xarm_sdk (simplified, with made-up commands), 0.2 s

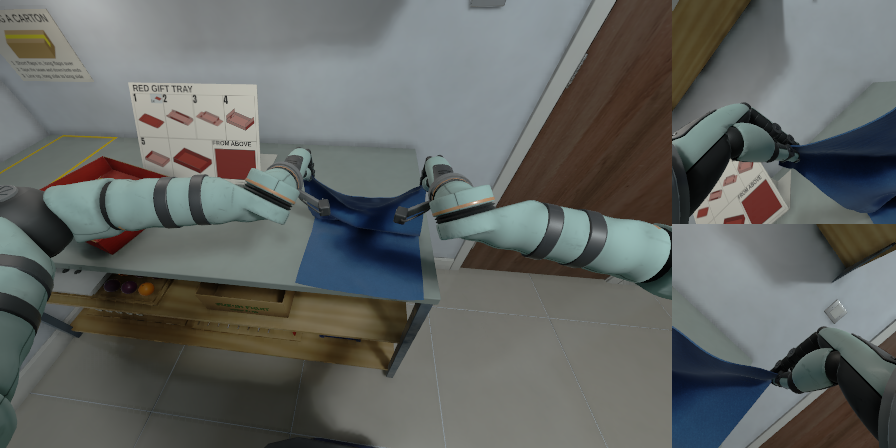R 624 -105 976, 57 0 -82, 82 0 57, 0, tips 10 38 104, 18 40 105, 4 39 104. L 626 143 977, 56 0 -83, -83 -1 -56, 0, tips 13 -35 106, 20 -42 105, 3 -40 106. Base. Head 8 36. Camera 178 12 1312, 67 11 -73, 14 -99 -3
right.set_servo_cartesian([623.7, -105.5, 976.0, 145.4, -0.1, 90.1])
right.set_gripper_position(0)
right.move_thumb(10.5, 37.6, 103.9)
right.move_index(17.6, 39.7, 104.7)
right.move_middle(3.9, 38.9, 104.4)
left.set_servo_cartesian([626.0, 142.9, 977.0, -145.7, -0.2, -89.8])
left.set_gripper_position(0)
left.move_thumb(13.2, -34.9, 105.8)
left.move_index(20.1, -41.7, 105.4)
left.move_middle(2.6, -40.4, 106.3)
base.move(0.0, 0.0, 0.0)
head.move(7.9, 36.1)

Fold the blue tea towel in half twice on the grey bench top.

right.set_servo_cartesian([643.8, -105.8, 983.9, 148.0, 0.2, 90.1])
right.move_thumb(14.9, 54.1, 96.8)
right.move_index(16.1, 27.0, 98.5)
right.move_middle(4.2, 34.5, 102.0)
left.set_servo_cartesian([644.0, 142.5, 983.9, -148.3, -0.1, -89.8])
left.move_thumb(14.6, -59.0, 96.4)
left.move_index(15.4, -26.9, 98.4)
left.move_middle(4.1, -32.1, 101.8)
base.move(-0.1, -0.1, 0.0)
